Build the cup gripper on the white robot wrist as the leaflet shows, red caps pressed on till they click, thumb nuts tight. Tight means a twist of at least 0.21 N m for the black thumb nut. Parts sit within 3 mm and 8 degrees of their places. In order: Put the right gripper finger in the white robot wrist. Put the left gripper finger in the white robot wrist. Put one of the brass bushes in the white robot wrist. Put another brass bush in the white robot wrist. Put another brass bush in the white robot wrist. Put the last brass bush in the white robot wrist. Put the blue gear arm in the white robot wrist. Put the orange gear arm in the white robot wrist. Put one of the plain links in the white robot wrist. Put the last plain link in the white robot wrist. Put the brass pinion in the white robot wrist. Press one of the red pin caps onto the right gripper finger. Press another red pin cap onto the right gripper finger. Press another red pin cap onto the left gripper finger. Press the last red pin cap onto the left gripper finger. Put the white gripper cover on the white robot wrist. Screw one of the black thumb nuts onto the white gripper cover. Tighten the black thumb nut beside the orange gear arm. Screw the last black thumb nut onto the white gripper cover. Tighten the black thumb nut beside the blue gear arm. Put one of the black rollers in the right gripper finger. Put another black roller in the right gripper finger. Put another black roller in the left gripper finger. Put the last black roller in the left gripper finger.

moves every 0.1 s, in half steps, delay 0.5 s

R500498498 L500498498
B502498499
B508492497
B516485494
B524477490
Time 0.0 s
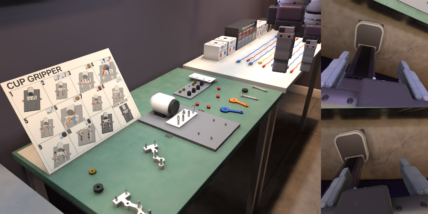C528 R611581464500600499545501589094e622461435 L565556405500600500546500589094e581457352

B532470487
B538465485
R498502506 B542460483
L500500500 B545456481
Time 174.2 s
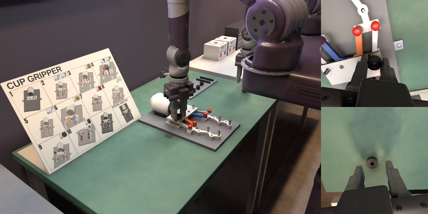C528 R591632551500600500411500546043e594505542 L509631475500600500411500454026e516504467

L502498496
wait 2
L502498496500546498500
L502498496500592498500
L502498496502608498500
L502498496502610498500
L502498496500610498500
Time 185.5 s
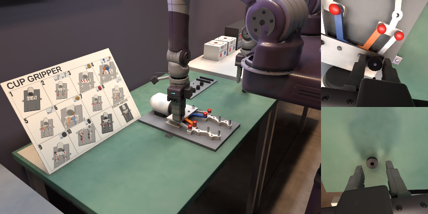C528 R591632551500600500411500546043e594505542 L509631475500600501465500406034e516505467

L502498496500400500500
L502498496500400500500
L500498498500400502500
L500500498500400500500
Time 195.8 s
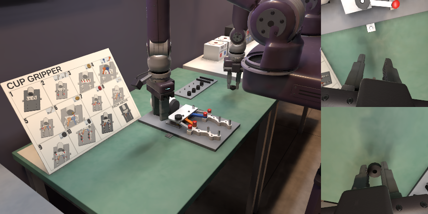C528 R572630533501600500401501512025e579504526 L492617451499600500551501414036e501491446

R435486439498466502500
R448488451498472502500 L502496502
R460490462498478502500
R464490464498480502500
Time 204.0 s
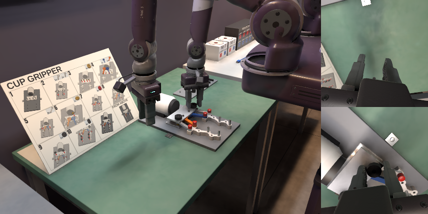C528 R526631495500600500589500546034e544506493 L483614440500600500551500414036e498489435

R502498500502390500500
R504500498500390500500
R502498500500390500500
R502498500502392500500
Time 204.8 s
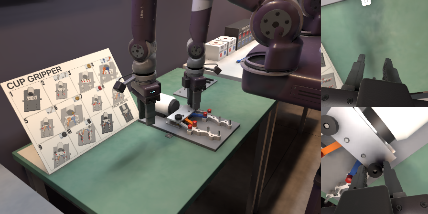C528 R527631495500600500454500589034e543506493 L483614440500600500551500414036e499489435

R502500500500390500500
R504498500502390502500
R504498500502392502500
R502498500500392500500
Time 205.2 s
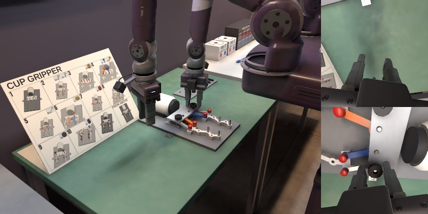C528 R527631495500600500401501515034e543506493 L483614440500600500551500414036e499489435

R502498500500398500500
R502498500500436500500
hold
hold
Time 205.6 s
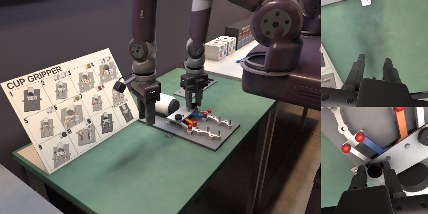C528 R527631495500600500423500436034e543506493 L483614440500600500551500414036e499489435

R504498500500500502466
hold
hold
hold
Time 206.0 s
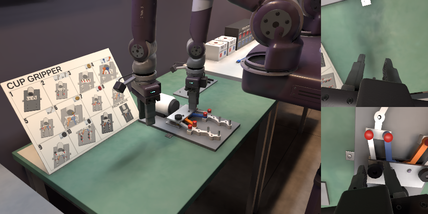C528 R526631495500600500472500404034e543506493 L483614440500600500551500414036e499489435

hold
hold
R502498500500546500500
R502498500500594500500
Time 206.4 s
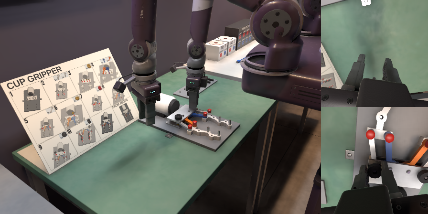C528 R527631495500600500472500404026e543506493 L483614440500600500551500414036e499489435

R502498500500610500500
R502498500498610500500
R502498500498610500500
R504498502500608500500
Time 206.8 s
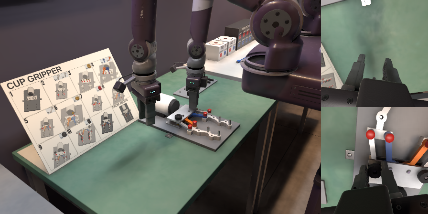C528 R527631495500600500459500409026e543506493 L483614440500600500551500414036e498489435

R504498502500610500500
R504498502498610500500
R504498502498610500500
R506498500500610500500
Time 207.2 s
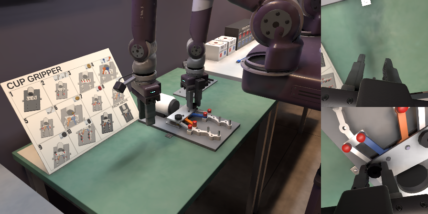C528 R526631495500600500405500470026e543506493 L483614440500600500551500414036e499489435

R506498500500610500500
R506498500500610500500
R506498500500610500500
R506498500500608500500
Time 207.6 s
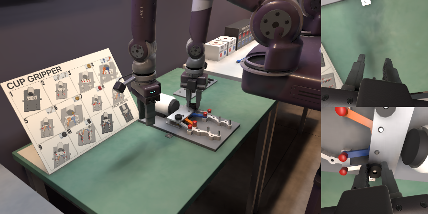C528 R526631495500600500414500550026e544506494 L483614440500600500551500414036e499489435

R506498500498610500500
R506498500498610500500
R506498498498610500500
R506498498498610500500
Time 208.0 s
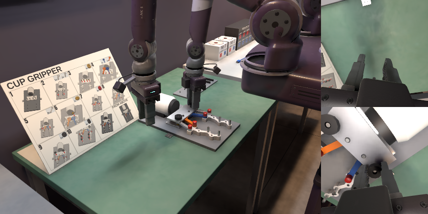C528 R526631495500600500480500598026e544506493 L483614440500600500551500414036e499488435

R506498498498610500500
R506498498498610500500
R506498498498610500500
R504498496498610502500
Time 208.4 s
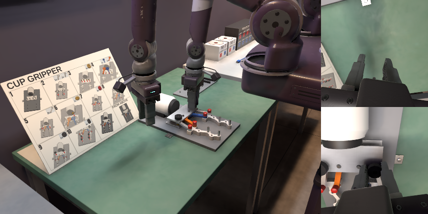C528 R526631495500600500559500581026e544506493 L483614440500600500551500414036e499488435

R504498496498608502500
R504498496498610502500
R504496498498610502500
R504496498500610502500
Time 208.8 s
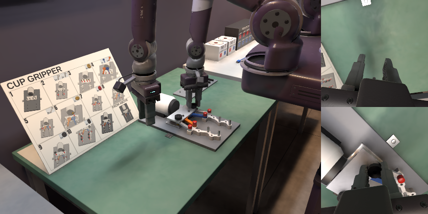C528 R526631495500600500600499510026e544506493 L483614440500600500551500414036e499488435

R502496498500610500500
R502496498500602500510
R502496498500562502507
R504498500500514500500
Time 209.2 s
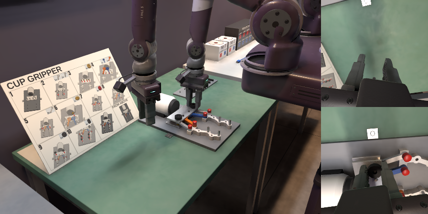C528 R527632495500600500574500433026e544506494 L483614440500600500551500414036e499489435

R504500500500456500500
R502500500500412500500
R502498500500392500500
R504498500500390500500
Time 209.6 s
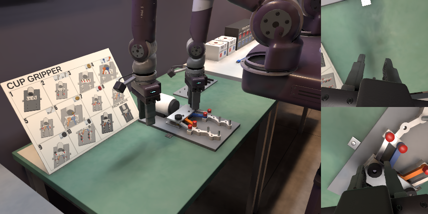C528 R526631495500600500515500401033e544506493 L483614440500600500551500414036e498488435

R504498500500390500500e492500502 Le500500500
R502498500500390500500
R502500500502390500500
R502500502502390500500
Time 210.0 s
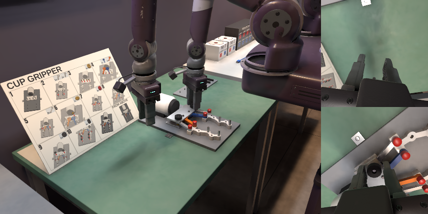C528 R526631495500600500563500423033e544506493 L483614440500600500551500414036e498489435

R504498500500390500500
R502498500500390500500
R502498500500390500500
R504498500500390500500
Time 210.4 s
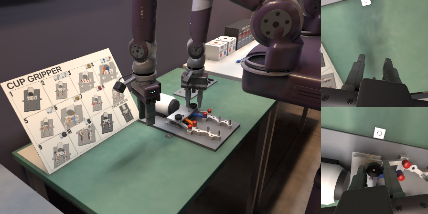C528 R526631495500600500600500495033e543506493 L483614440500600500551500414036e499489435

R504498500500392500500
R502498500502390500500
R502498500502390500500
R504498500500390500500
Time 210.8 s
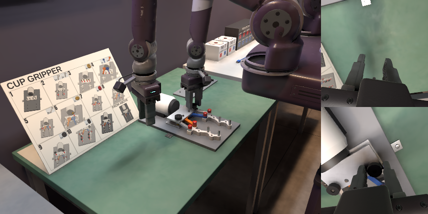C528 R526631495500600500570500571033e543506493 L483614440500600500551500414036e499489435

R504498502500390500500
R502500502500392500500
R502500500502390500500
R502498500502390500500
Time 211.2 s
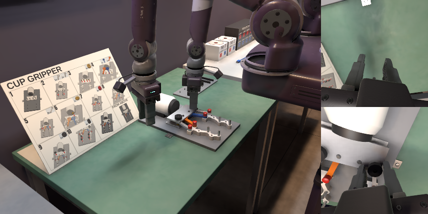C528 R526631495500600500494500600033e543506493 L483614440500600500551500414036e499489435

R502498500500390500500
R504498500500390500500
R504498500500392500500
R502498500500392500500
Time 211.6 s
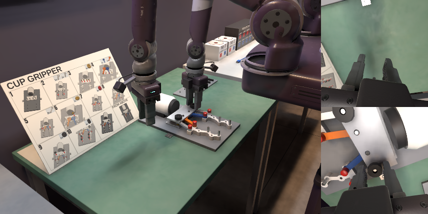C528 R526631495500600500429500571033e543506494 L483614440500600500551500414036e499489435

R502498500502390502500
R504498500502390502500
R504498500500390500500
R502498500500398500500
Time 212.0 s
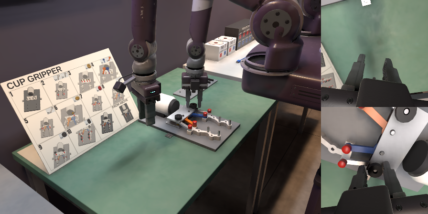C528 R527631495501600500401501484033e543506493 L483614440500600500551500414036e499489435

R502498502500438500500
R502498500500478500500
hold
R502500500500500502467
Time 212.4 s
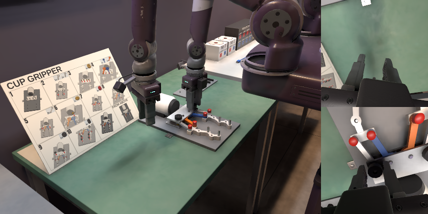C528 R527631495500600500446500416033e544506493 L483614440500600500551500414036e499489435

hold
R504498500500502500500
hold
hold
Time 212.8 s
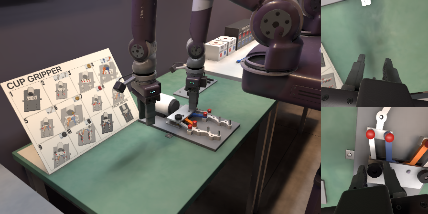C528 R526631495500600500472500404033e544506493 L483614440500600500551500414036e499489435

hold
R504498500500546500500
R504498500500592500500
R504498500498608500500
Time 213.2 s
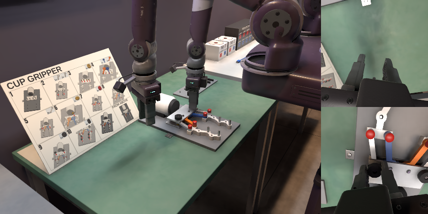C528 R526631495500600500471500404027e544506493 L483614440500600500551500414036e499489435

R504498500498610500500
R504498500500610500500
R504498500500610500500
R504498500498610500500
R504498500498610500500
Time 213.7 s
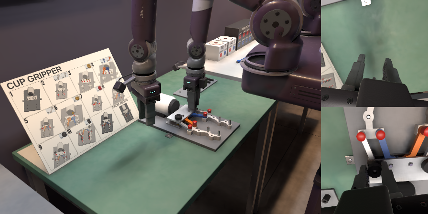C528 R526631495500600500433500426027e544506493 L483614440500600500551500414036e499489435

R504498500500610500500
R504498500500610500500
R504498500500610500500
R506498500498608500500
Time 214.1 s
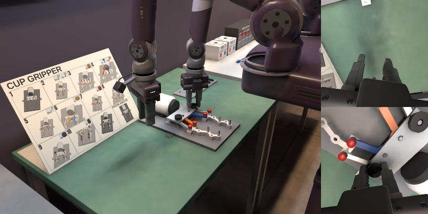C528 R526631495500600500400500500027e544506493 L483614440500600500551500414036e499489435

R506498500498608502500
R506498500500610500500
R506498500498610500500
R506498498498610500500
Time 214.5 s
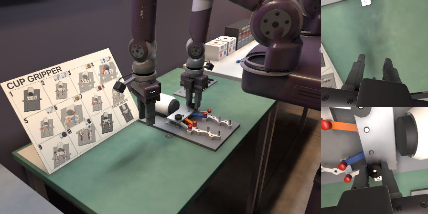C528 R526631495500600500434500575027e544506493 L483614440500600500551500414036e499488435

R506498498498610500500
R506496498498610500500
R506496498498610500500
R504496498498610500500
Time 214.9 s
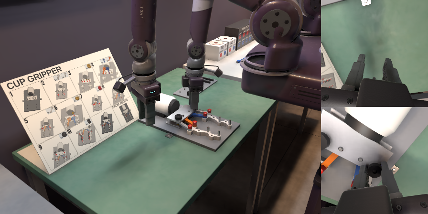C528 R526632495500600500511500599027e544506493 L483614440500600500551500414036e499488435

R504496498498608502500
R504496498498610502500
R504496498498610502500
R504496498498610502500
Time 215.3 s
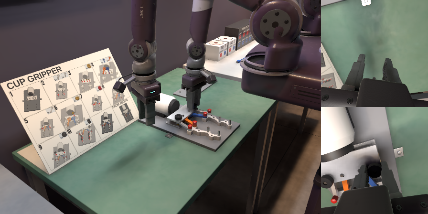C528 R526632495500600501581499558027e544506493 L483614440500600500551500414036e499488435

R504496498498610502500
R504496498500610502500
R504496498500610500500
R504496498500602500510
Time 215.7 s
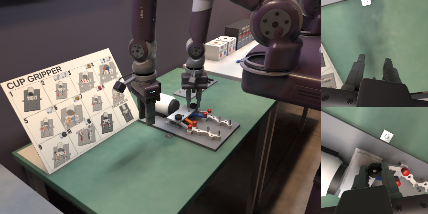C528 R526632495501600500598499479027e544506493 L483614440500600500551500414036e499488435

R504496498500562500507
hold
R502498500500502500500
R500500502500492500500
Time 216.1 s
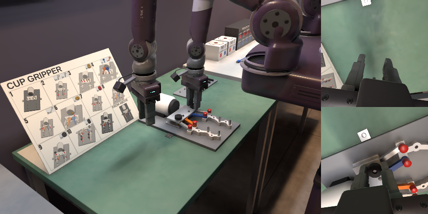C528 R526632495500600500550500413027e544506493 L483614440500600500551500414036e499488435

R502498502500454502500
R502498500500414502500
R504498500500398500500
R504498500502394500500e492500502 Le500500500
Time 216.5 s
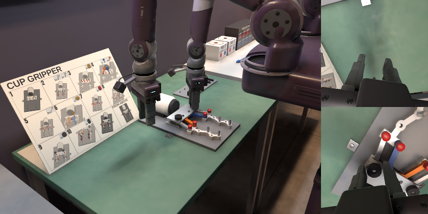C528 R527631495500600500513500401034e544506493 L483614440500600500551500414036e499489435

R502498500502392500500
R502500500500392500500 L502498500
R502498500500394500500
R502498500500394500500
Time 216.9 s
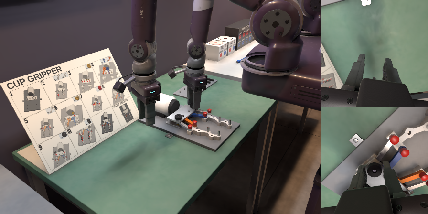C528 R526631495500600500546500411034e544506493 L483614440500600500551500414036e499489435

R502498500500394500500
R504498500500392500500
R504498500502392500500
R502500500502394500500
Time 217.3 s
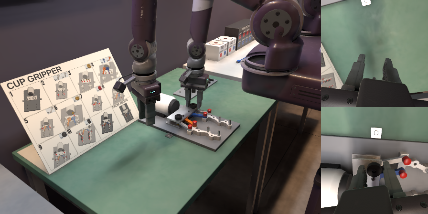C528 R527631495500600500598500482034e544506493 L483614440500600500551500414036e499489435

R502500500500394500500
R504498500500394500500
R504498502500392500500
R502498500502392500500
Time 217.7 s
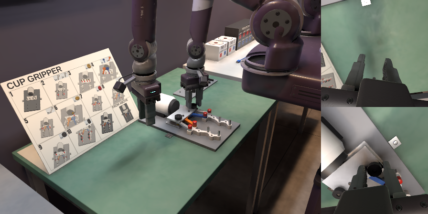C528 R527631495500600500580500559034e544506493 L483614440500600500551500414036e499489435

R502498500502394500500
R502498500500394500500
R504498500500394500500
R504498500502392500500
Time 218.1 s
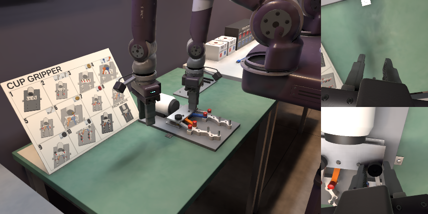C528 R527631495500600500512500599034e544506494 L483614440500600500551500414036e499489435

R502498500502392500500
R502498500500394500500
R504498502500394500500
R504498502500392500500
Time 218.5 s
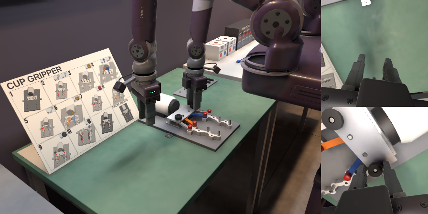C528 R526631495500600500436500577034e544506493 L483614440500600500551500414036e499489435

R502500500500392500500
R502500500500394502500
R502498500502394502500
R504498500502398500500
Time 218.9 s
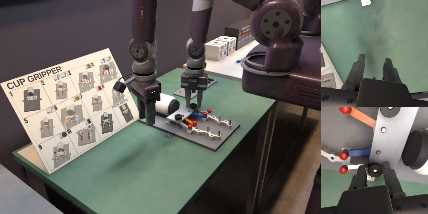C528 R527631495500600500400501506034e544506493 L483614440500600500551500414036e499489435

R504500500500422500500
R502502500500450500500
R502502500500476500500
hold
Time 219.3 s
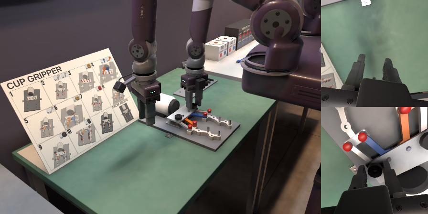C528 R526631495500600500427500432034e544506493 L483614440500600500551500414036e499489435

hold
R504498500500500500466
hold
R502498500
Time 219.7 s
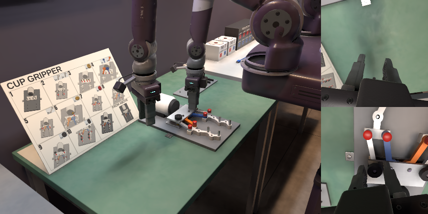C528 R526632495500600500471500404034e544507493 L483614440500600500551500414036e499489435

hold
hold
hold
R502498500500548502500
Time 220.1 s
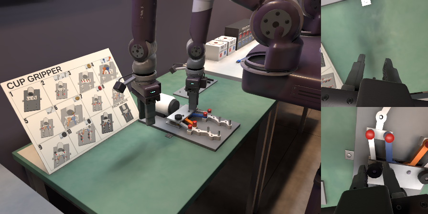C528 R527632495501600500472500404025e544507493 L483614440500600500551500414036e499489435

R502498500500594502500
R502498500498608500500
R502498500498610502500
R502498502500610502500
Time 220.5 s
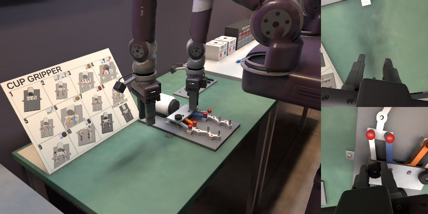C528 R527632495501600500472500404025e544507493 L483614440500600500551500414036e499489435

R504498502500610500500
R504498502500610500500
R504498502500610502500
R504498502500610502500
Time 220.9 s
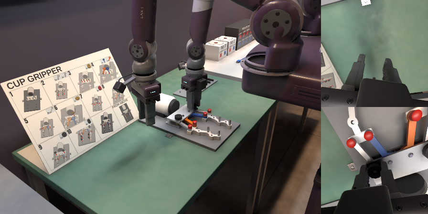C528 R526632495500600500413500451025e544507493 L483614440500600500551500414036e499489435

R506498502500610500500e492498502 Le500502500
R506498502500608500500
R506498500500610500500
R506498500498610500500
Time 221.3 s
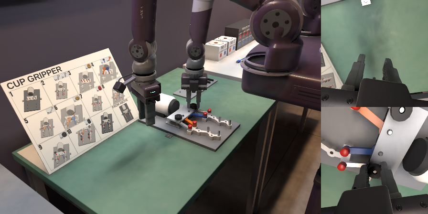C528 R526632495500600500405500532025e544507493 L483614440500600500551500414036e499489435

R506498500498610500500
R506496500498608500500
R506496498498610500500
R506496498498610500500
